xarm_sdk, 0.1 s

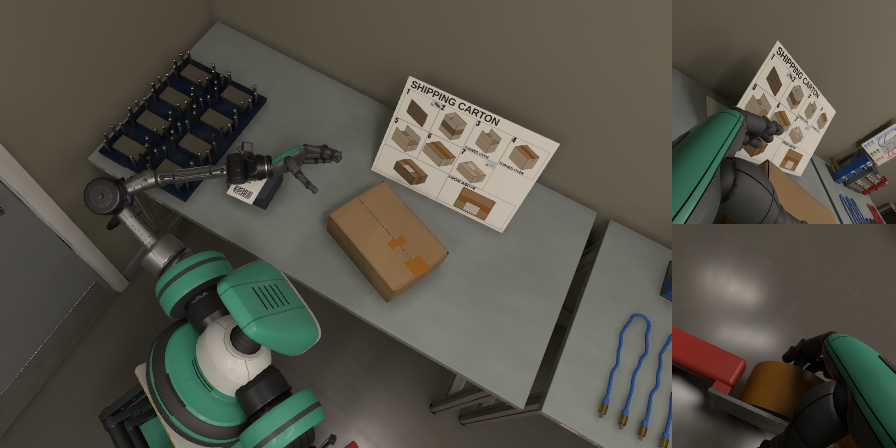R 191 -365 74, 0 11 -99, -1 -99 -11, 92, tips 15 -7 124, 21 100 126, 4 101 125, -12 101 121, -28 100 104. L 556 230 1019, 43 -90 -1, -90 -43 -1, 96, tips 15 12 123, 21 -106 124, 4 -106 125, -12 -107 121, -28 -105 102. Base. Camera 133 -267 2122, 30 30 -91, 82 -57 8
right.set_servo_cartesian([191.0, -364.8, 74.2, -173.9, 0.1, -0.3])
right.set_gripper_position(818)
right.move_thumb(14.6, -6.8, 124.2)
right.move_index(21.2, 100.4, 125.5)
right.move_middle(3.9, 100.9, 125.2)
right.move_ring(-12.3, 101.4, 121.3)
right.move_little(-28.2, 100.4, 104.5)
left.set_servo_cartesian([556.2, 230.2, 1018.6, -134.5, -89.2, -110.3])
left.set_gripper_position(850)
left.move_thumb(15.5, 12.0, 122.7)
left.move_index(20.9, -106.0, 124.1)
left.move_middle(3.7, -106.5, 125.2)
left.move_ring(-12.4, -106.6, 121.3)
left.move_little(-28.5, -104.7, 101.9)
base.move(0.0, 0.0, 0.0)

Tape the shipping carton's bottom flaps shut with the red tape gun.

right.set_servo_cartesian([190.9, -364.8, 74.2, -173.9, 0.1, -0.3])
right.set_gripper_position(728)
right.move_thumb(14.6, -0.8, 124.2)
right.move_index(21.2, 96.2, 125.4)
right.move_middle(3.9, 96.4, 125.2)
right.move_ring(-12.3, 96.2, 121.3)
right.move_little(-28.2, 96.8, 106.3)
left.set_servo_cartesian([556.1, 230.2, 1018.7, -133.9, -89.2, -110.8])
left.move_thumb(15.7, 11.3, 123.5)
left.move_middle(3.5, -106.4, 124.8)
left.move_ring(-12.6, -106.5, 121.2)
